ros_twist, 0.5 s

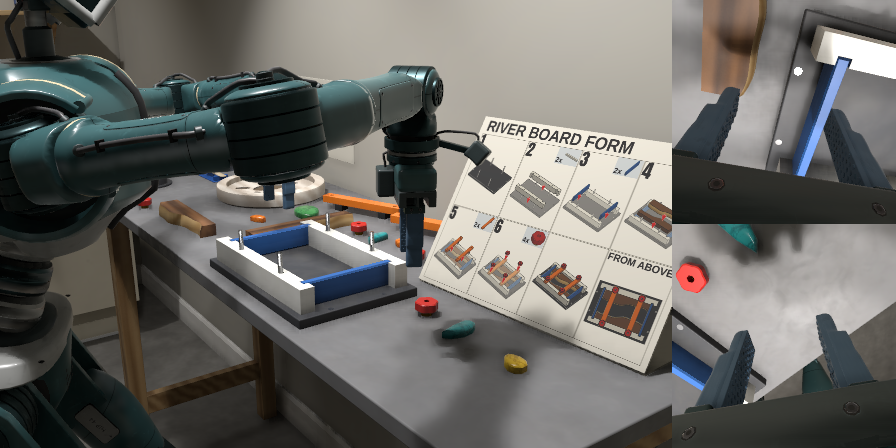R 492 -187 141, 0 0 -100, -16 -99 0, 50. L 371 270 104, 0 0 -100, 36 -93 0, 68. Base. Camera 222 -1056 456, 18 94 -29, 98 -20 -2

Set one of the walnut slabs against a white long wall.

right_twist: {linear: {x: 0.000, y: 0.000, z: 0.000}, angular: {x: 0.00, y: 0.00, z: 0.00}}
right_gripper: {position: 0.050}
left_twist: {linear: {x: 0.049, y: 0.120, z: -0.014}, angular: {x: 0.00, y: 0.00, z: 0.01}}
left_gripper: {position: 0.075}
cmd_vel: {linear: {x: 0.000, y: 0.000}, angular: {z: 0.000}}
